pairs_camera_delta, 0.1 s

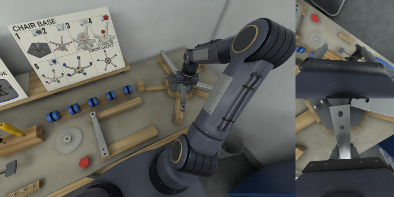R 201 -46 776, -2 63 77, 98 15 -10, 33. L -492 259 337, 0 57 82, -58 67 -46, 110. Base. Camera 1508, 0 -57 -82

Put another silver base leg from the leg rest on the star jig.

R: position x=+0 y=+4 z=+7 rotation rx=+0.0 ry=+0.0 rz=+0.0 grip=-33 | L: position x=+0 y=+0 z=+0 | base forward=+0 left=+0 turn_left=+0.0
